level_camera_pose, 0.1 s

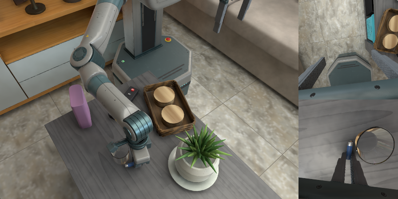R -37 823 334, -5 100 -2, -31 0 95, 12. L 314 503 763, 0 100 0, -80 0 -60, 128. Camera 836, 1 79 61, 100 -1 0
R491706334495600498469500595012 L579626441500600500420500440128

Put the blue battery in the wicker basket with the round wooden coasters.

R492703334495600498469500595000
